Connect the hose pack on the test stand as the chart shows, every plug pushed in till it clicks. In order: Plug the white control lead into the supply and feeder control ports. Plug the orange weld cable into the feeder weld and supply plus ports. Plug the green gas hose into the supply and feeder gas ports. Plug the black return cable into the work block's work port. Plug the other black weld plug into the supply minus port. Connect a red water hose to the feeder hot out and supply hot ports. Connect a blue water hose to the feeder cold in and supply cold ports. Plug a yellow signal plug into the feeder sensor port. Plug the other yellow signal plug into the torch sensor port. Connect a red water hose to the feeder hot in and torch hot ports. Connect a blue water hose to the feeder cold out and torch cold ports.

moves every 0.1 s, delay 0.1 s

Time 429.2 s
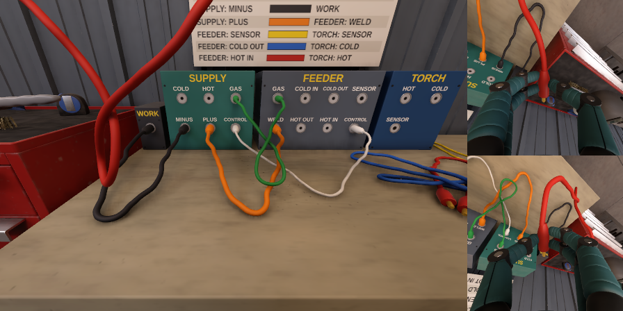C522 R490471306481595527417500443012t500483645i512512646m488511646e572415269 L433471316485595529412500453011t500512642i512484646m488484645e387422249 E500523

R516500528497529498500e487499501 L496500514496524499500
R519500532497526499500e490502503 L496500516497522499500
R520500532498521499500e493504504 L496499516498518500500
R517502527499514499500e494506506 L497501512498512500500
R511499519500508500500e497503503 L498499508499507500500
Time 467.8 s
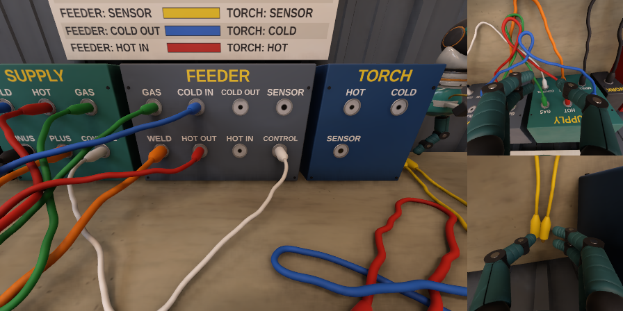C522 R613540352499599511402497518025t500477645i512519646m488519646e607467273 L426493293504598520402500519034t500526645i512475647m488475646e369438230 E500523

R497520501502514503500t500507498i500495499m500496499
R498519502501507501500t500498501i500503501m500503501e497507502
R500519501t500501502i500497501m500497501
R501509502t500496502i500497501m500501501
R500506500i500495500
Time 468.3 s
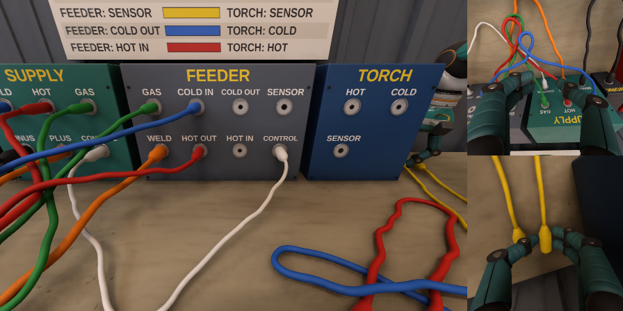C522 R612548353498599514407493535017t500483645i512517647m488517647e607471273 L426493293504598520402500519034t500526645i512475647m488475646e369438230 E500523

Rt500499500i500498499m500498499
Rt500513495i500490496m500488496
Rt500525488i500481491m500479491
Rt500532483i500475488m500474488
hold
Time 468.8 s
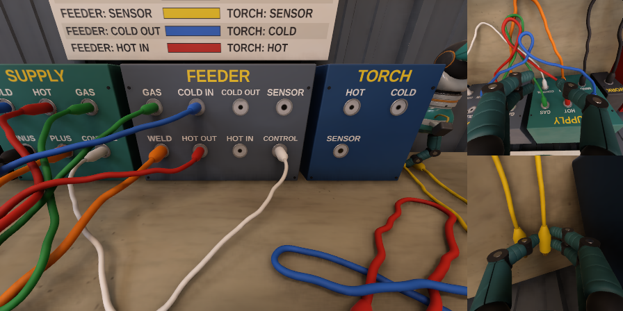C522 R612548353498599513407493535013t500484644i512514646m488515646e606471274 L426493293504598520402500519034t500526645i512475647m488475646e369438230 E500523

R500505500m500475488
Rt500529484
hold
R500504499
R499497495501500500500
R499488489502500499500
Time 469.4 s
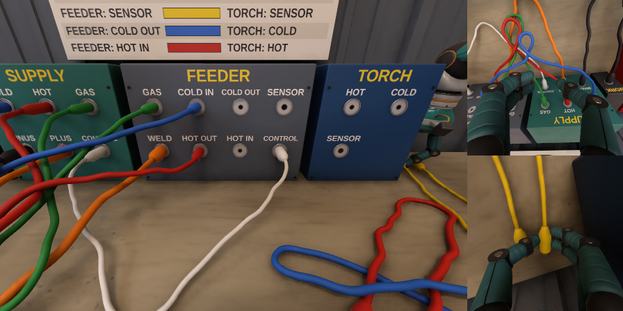C522 R612548353498599514407493535012t500485643i512514646m488515646e607471273 L426493293504598520402500519034t500526645i512475647m488475646e369438230 E500523

R499476483503500499500t500527486i500477490m500476489
R498468478503499499500t500521490i500482493m500481492
R498464476502499499500t500520491i500483493m500482492
R499461474500498499500e518471474
R500458473499497498500t500522490i500481492m500481492e515472474
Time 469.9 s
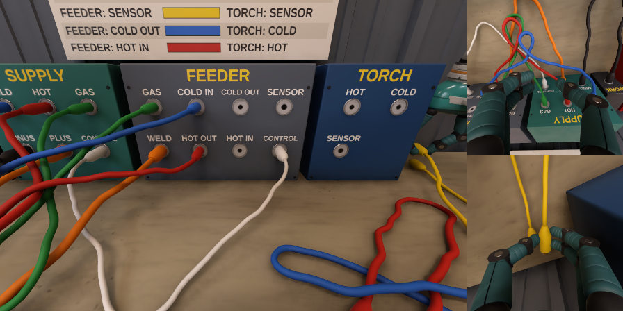C522 R611533342500598519406494534013t500484644i512514646m488515646e619459261 L426493293504598520402500519034t500526645i512475647m488475646e369438230 E500523

R500456472499497498500t500525487i500479490m500478490e514475473
R499456471499497498500t500528485i500477489m500476489
R498456471499496498500t500529483i500476488m500475488
R495455472501496497500
R490458472504496497500
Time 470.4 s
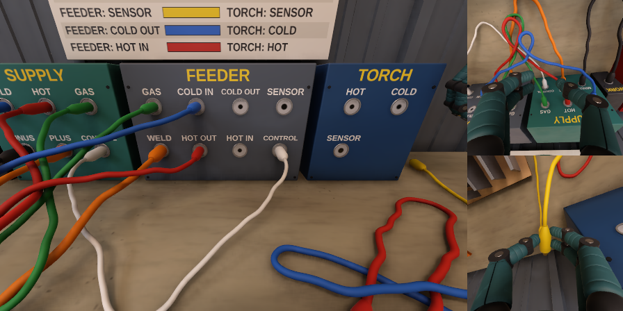C522 R610509327503598519404498528012t500485644i512514646m488514646e626446246 L426493293504598520402500519034t500526645i512475647m488475646e369438230 E500523

R477467476510496496500
R464478481515496495500t500526486i500478490m500477489
R454490487514495496500t500525487m500478490
R449497492510494498500t500520491i500483493m500482493
R447501496506494499500m500482492e490494517
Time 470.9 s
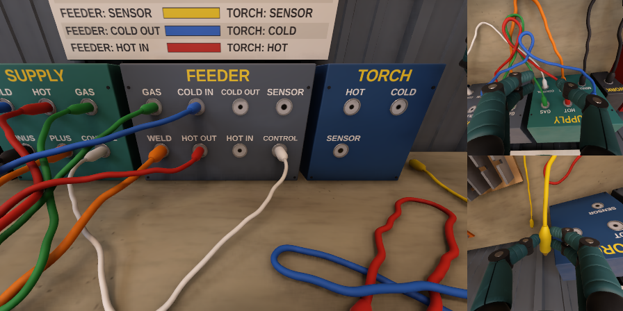C522 R593496317509592539402500520012t500485644i512514646m488515646e631442233 L426493293504598520402500519034t500526645i512475647m488475646e369438230 E500523

R447500496502494500500e487491524
R446500496500493500500t500521490e483492529
R447502495498493501500e479493532
R447500496497493501500
R447500496497493501500
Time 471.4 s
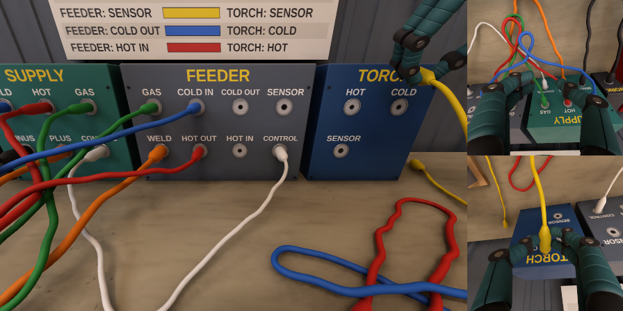C522 R564496315504591542400500508013t500484644i512514646m488515646e623438246 L426493293504598520402500519034t500526645i512475647m488475646e369438230 E500523

R447501496494493501500
R448502497490493500500
R450510498486495500500e458497537
R453520499483497500500e456502536
R461525507484498500500
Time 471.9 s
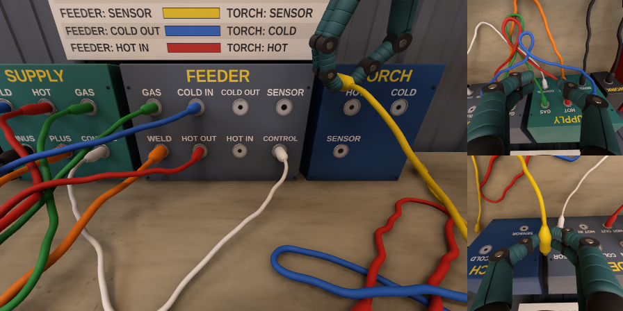C522 R536500313499597526400500497013t500484644i512514646m488515646e605435265 L426493293504598520402500519034t500526645i512475647m488475646e369438230 E500523

R471525515487499500500
R484518519
R495512518498500500500
R500505511
hold
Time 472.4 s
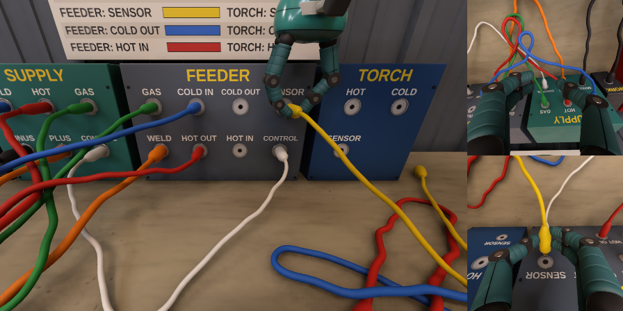C522 R525509320500600510400500496013t500484644i512514646m488515646e589442278 L426493293504598520402500519034t500526645i512475647m488475646e369438230 E500523

R500500500
hold
R500500501
R500499504501500500500
R499499507501501500500
R499499509
